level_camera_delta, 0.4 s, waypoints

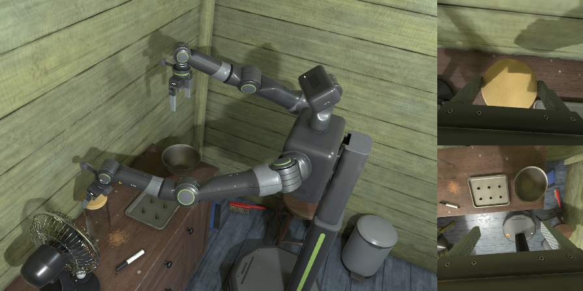R -82 779 1240, 0 100 0, 41 0 91, 110. L -396 1089 979, -42 89 19, 41 0 91, 98. Camera 1287, 6 62 78, 100 -9 0

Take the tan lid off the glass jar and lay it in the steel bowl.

R501499500 L501470501500500500490
